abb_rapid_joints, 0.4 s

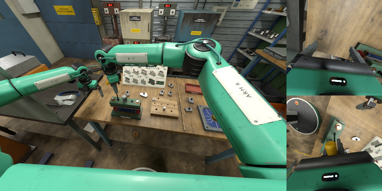R joints 104 -9 -99 71 -73 83 137, 550 195 229, -1 1 -100, 86 52 -1, 19. L joints 88 60 -95 95 -92 83 -140, 602 391 115, 0 -1 -100, 7 -100 1, 110. Torso joints 685. Base. Head 3 46. Camera 137 7 617, 69 3 -72, 5 -100 0
T_ROB_R: MoveAbsJ [103.7,-9.3,-99.4,70.7,-72.8,83.4,136.8], vmax, fine, tool0;
T_ROB_R: g_MoveTo 18.6;
T_ROB_L: MoveAbsJ [87.6,59.9,-95.3,95.1,-91.6,82.6,-140.5], vmax, fine, tool0;
T_ROB_L: g_MoveTo 110.0;
Set_torso [685.0];
Set_base [0.0,0.0,0.0];
Set_head [2.9,45.7];

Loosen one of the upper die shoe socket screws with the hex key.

T_ROB_R: MoveAbsJ [103.4,-9.6,-99.8,70.4,-73.0,83.3,136.7], vmax, fine, tool0;
T_ROB_R: g_MoveTo 11.3;
T_ROB_L: MoveAbsJ [87.6,59.8,-95.3,94.9,-91.6,82.6,-140.6], vmax, fine, tool0;
Set_base [0.0,0.1,0.0];
Set_head [3.0,45.7];
